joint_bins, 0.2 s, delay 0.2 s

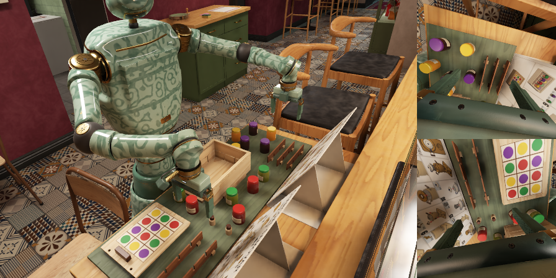R joints 71 37 -63 70 106 -115 -25, 570 -303 191, 0 0 -100, -100 0 0, 110. L joints 70 44 -63 74 108 -114 -27, 552 340 192, 0 0 -100, 100 0 0, 110. Torso joints 368. Base. Camera 1014 -724 813, -55 63 -55, 78 62 -7

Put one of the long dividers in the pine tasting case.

133 132 126 135 133 125 133 255 133 131 128 134 133 124 133 255 114 128 128 128
